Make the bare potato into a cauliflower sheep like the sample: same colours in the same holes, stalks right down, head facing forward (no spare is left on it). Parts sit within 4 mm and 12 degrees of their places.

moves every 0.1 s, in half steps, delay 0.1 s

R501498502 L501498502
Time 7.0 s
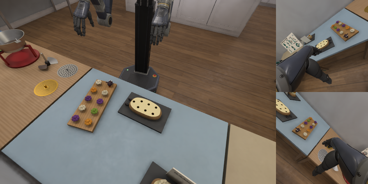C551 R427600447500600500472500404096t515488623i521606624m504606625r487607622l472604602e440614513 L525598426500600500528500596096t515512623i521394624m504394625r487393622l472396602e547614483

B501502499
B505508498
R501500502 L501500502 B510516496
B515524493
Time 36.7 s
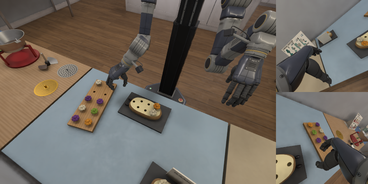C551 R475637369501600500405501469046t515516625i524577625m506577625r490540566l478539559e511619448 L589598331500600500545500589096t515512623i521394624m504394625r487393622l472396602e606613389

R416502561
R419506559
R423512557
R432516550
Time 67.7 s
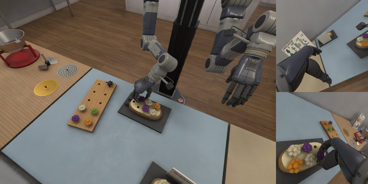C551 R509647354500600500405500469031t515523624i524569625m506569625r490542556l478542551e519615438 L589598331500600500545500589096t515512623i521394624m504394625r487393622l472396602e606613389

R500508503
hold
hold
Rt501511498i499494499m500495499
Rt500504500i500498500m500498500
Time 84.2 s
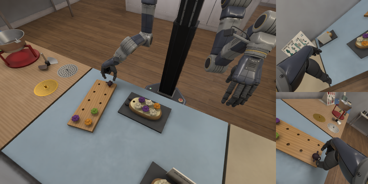C551 R460646391496598479404502527026t515518625i515575625m506543575r490540566l478539560e515623464 L589598331500600500545500589096t515512623i521394624m504394625r487393622l472396602e606613389

hold
hold
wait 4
R501506502
R502514503
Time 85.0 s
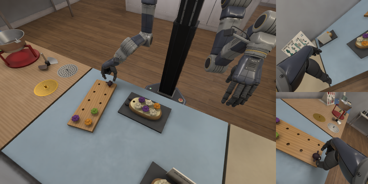C551 R461646391496598479404502527026t515518625i515575625m506543575r490540566l478539560e515623464 L589598331500600500545500589096t515512623i521394624m504394625r487393622l472396602e606613389

R504524502501500502500
R503530500
R501526502
R500522503500502500500
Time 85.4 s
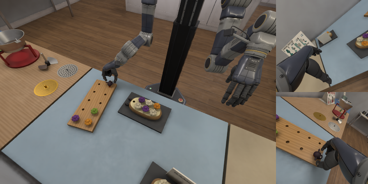C551 R461651391495598479404501527026t515518625i515575625m506543575r490540566l478539560e516623465 L589598331500600500545500589096t515512623i521394624m504394625r487393622l472396602e606613389

R500514503
R501508502
hold
hold
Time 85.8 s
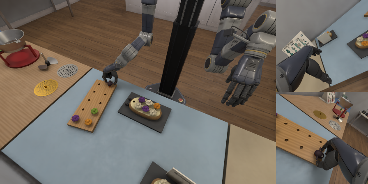C551 R461655391495598479404501528026t515518625i515575625m506543575r490540566l478539560e516624466 L589598331500600500545500589096t515512623i521394624m504394625r487393622l472396602e606613389

hold
Rt500506500i500496500
hold
Rt500505500i500496500
Rt500505500i500496500
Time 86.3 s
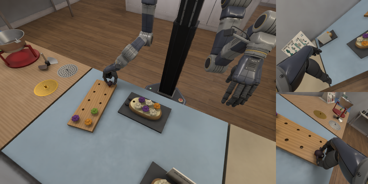C551 R461655391495598479404501528019t515523625i516572625m506543575r490540566l478539560e516624466 L589598331500600500545500589096t515512623i521394624m504394625r487393622l472396602e606613389

Rt500504500i500496500
Rt500504500i500496500
R500500503t499505500i499496500
Rt500505500i500495500
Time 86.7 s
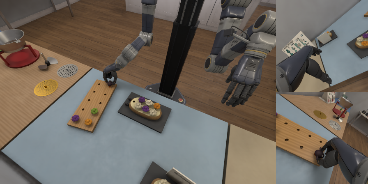C551 R461655391495598479404501528013t515528625i516568625m506543575r490540566l478539560e516624466 L589598331500600500545500589096t515512623i521394624m504394625r487393622l472396602e606613389

Rt500503499i500497499m500500499
Rt501508498i501492498m500500498r500500498l501500498
Rt501513496i501487496m500500497r500500497
Rt502514496i502487496m500500497r500500497l501500497
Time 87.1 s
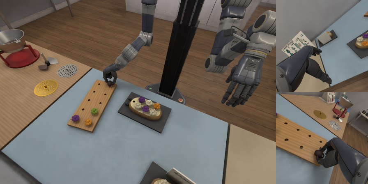C551 R461655391495598479404501528011t515529625i515566625m506543573r490540565l479539559e516624466 L589598331500600500545500589096t515512623i521394624m504394625r487393622l472396602e606613389

R501492502t501515495i502486496m500500497r500500497
R501482502t501515496m500500497r500500497l500500498
R500466500500496500500m500500497r500500497l500500498
R500450500502490499500m500500497r500500497l500501498
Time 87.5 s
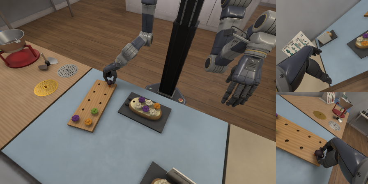C551 R461652391495598479404501527009t515530624i515565625m506543569r490540561l479539556e516624466 L589598331500600500545500589096t515512623i521394624m504394625r487393622l472396602e606613389

R503440498503482500500
R507442495503472500500m500500497r500501497l500501498
R514452488503466500500
R519460479503466500500m500500497l500501498
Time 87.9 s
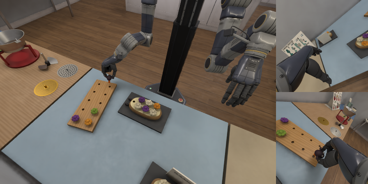C551 R462640390499598481401501511009t515530624i515565625m506543566r490541558l479541553e515623464 L589598331500600500545500589096t515512623i521394624m504394625r487393622l472396602e606613389

R525468473504466499500
R529476468504464499500m500501498r499501499l500501499
R534484464503464500500
R536488465501466502500
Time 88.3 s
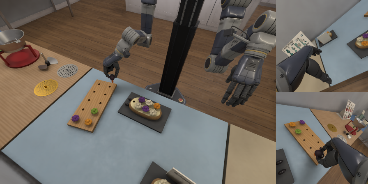C551 R468634383504599484401501484010t515530624i515565625m506544563r490541557l478542551e514623461 L589598331500600500545500589096t515512623i521394624m504394625r487393622l472396602e606613389

R538492464503466500500m500501500r500502499
R537496462503466500500
R535500463501464502500
R536500465501464502500
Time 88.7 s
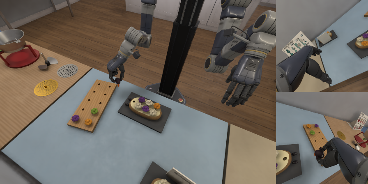C551 R476633374506599488409501459010t515530624i515565625m506545563r490543556l478542551e513622458 L589598331500600500545500589096t515512623i521394624m504394625r487393622l472396602e606613389

R536498465502466503500
R536498465502466503500
R536500465503466500500
R536498465501466502500
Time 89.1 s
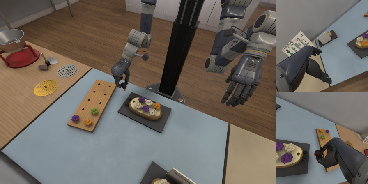C551 R484633366507599492423500436010t515530624i515565625m506545563r490543556l478542551e512621456 L589598331500600500545500589096t515512623i521394624m504394625r487393622l472396602e606613389

R535502466501466502500
R533506467501466502500
R528512470500468503500
R521520478500474503500
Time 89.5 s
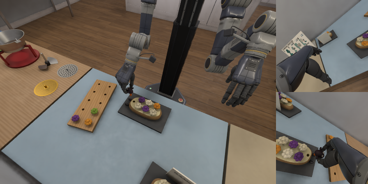C551 R492634358507600496442500418010t515530624i515565625m506545563r490543556l478542551e511620452 L589598331500600500545500589096t515512623i521394624m504394625r487393622l472396602e606613389

R515524487501482502500
R510526493501488502500
R506524498500492500500
R501516502
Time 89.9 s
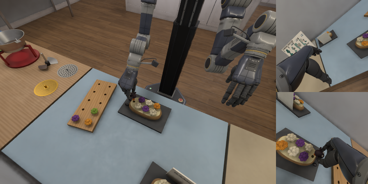C551 R495640355506600497454500411010t515530624i515565625m506545563r490543556l478542551e511620451 L589598331500600500545500589096t515512623i521394624m504394625r487393622l472396602e606613389

R500506503
hold
R500500503498500501500
hold
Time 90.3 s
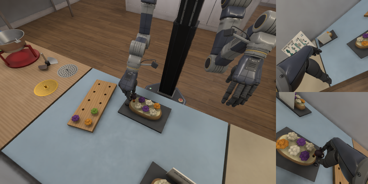C551 R495642355506600497454500411010t515530624i515565625m506545563r490543556l478542551e511620452 L589598331500600500545500589096t515512623i521394624m504394625r487393622l472396602e606613389

hold
R501500504
R500504507
R499506508
R497506507500502500500
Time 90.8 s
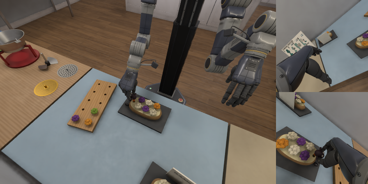C551 R495642356506600497454500411010t515530624i515565625m506545563r490543556l478542551e511621453 L589598331500600500545500589096t515512623i521394624m504394625r487393622l472396602e606613389

R498508504
R500508503
R501508502
R501506502
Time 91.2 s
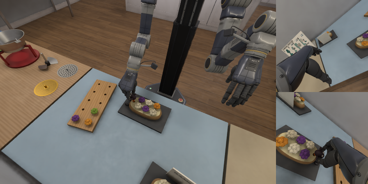C551 R495644356506600497454500411010t515530624i515565625m506545563r490543556l478542551e511621454 L589598331500600500545500589096t515512623i521394624m504394625r487393622l472396602e606613389

R500506503
hold
R500500503
hold
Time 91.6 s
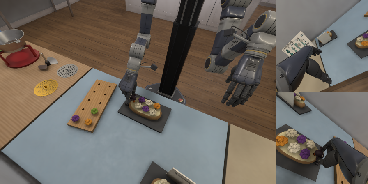C551 R495646356506600497454500411010t515530624i515565625m506545563r490543556l478542551e512621455 L589598331500600500545500589096t515512623i521394624m504394625r487393622l472396602e606613389

hold
R501500502
R501504502
R503510500
R501512502
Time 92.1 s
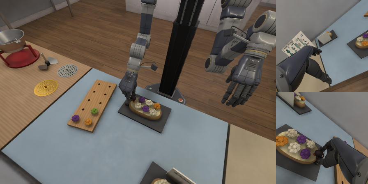C551 R495646356506600497454500411010t515530624i515565625m506545563r490543556l478542551e512621455 L589598331500600500545500589096t515512623i521394624m504394625r487393622l472396602e606613389

R500510503
R500504503
hold
hold
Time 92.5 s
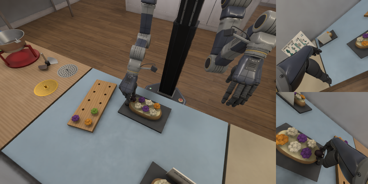C551 R495648356506600497454500411010t515530624i515565625m506545563r490543556l478542551e512621456 L589598331500600500545500589096t515512623i521394624m504394625r487393622l472396602e606613389

Rt500509498i501492498
Rt500501500i500499500
Rt500499500i500501500
Rt500498500i500502500
Rt500497500i500503500
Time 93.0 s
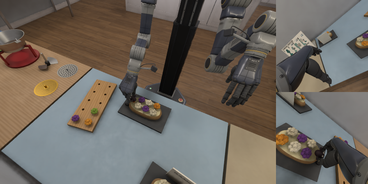C551 R495648356506600497454500411013t515528625i515567625m506545563r490543556l478542551e512621456 L589598331500600500545500589096t515512623i521394624m504394625r487393622l472396602e606613389

Rt500492500i500506500m500499502r500499501l500499501
Rt500486500i500513500m500499505r500499502l500500503
Ri500510500m500498507r500498506l501498505
Rm500499507r500499504l500499503
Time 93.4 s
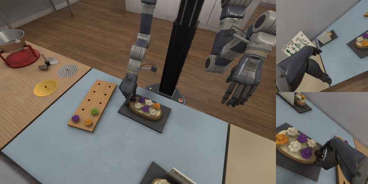C551 R495648356506600497454500411028t515517625i515577625m506544566r490542558l478541553e512621456 L589598331500600500545500589096t515512623i521394624m504394625r487393622l472396602e606613389

Rm500500506r500497504l501498503
Rr500498503l501499503
Rr500499503l501499503
R500496503m500500501
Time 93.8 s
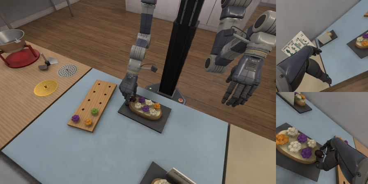C551 R495648356506600497454500411033t515513625i515580625m506543573r490539563l479539558e512621456 L589598331500600500545500589096t515512623i521394624m504394625r487393622l472396602e606613389

R498488504r500501502l500500501
R496476505
R493458505
R490442507
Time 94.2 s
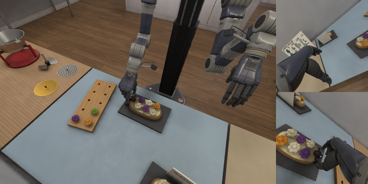C551 R494645357506600497454500411034t515513625i515580625m506543574r490540566l479539559e512621455 L589598331500600500545500589096t515512623i521394624m504394625r487393622l472396602e606613389

R488426511
R479422519
R464430532
R452442543
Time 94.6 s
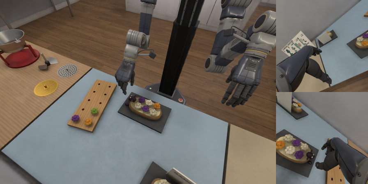C551 R490629360506600496454500411034t515513625i515580625m506543574r490540566l479539559e510620451 L589598331500600500545500589096t515512623i521394624m504394625r487393622l472396602e606613389

R448454548
R452462546
R462470539
R471476532
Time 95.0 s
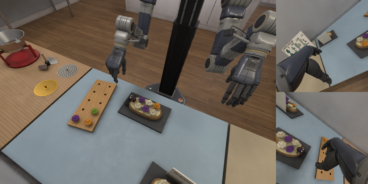C551 R480619369506600496454499411034t515513625i515580625m506543574r490540566l479539559e507619450 L589598331500600500545500589096t515512623i521394624m504394625r487393622l472396602e606613389

R477482526
R482488520
R489492512
hold
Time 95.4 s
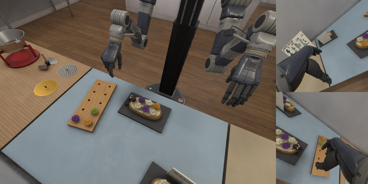C551 R475616374506600497454500411034t515513625i515580625m506543574r490540566l479539559e505619450 L589598331500600500545500589096t515512623i521394624m504394625r487393622l472396602e606613389

R500498503
hold
hold
hold
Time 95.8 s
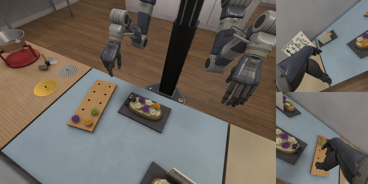C551 R475616374506600497454500411034t515513625i515580625m506543574r490540566l479539559e505619450 L589598331500600500545500589096t515512623i521394624m504394625r487393622l472396602e606613389

hold
hold
hold
hold
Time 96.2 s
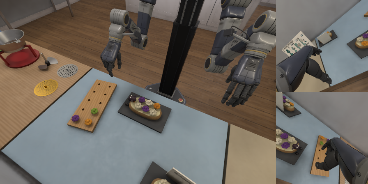C551 R475616374506600497454500411034t515513625i515580625m506543574r490540566l479539559e505619450 L589598331500600500545500589096t515512623i521394624m504394625r487393622l472396602e606613389

done
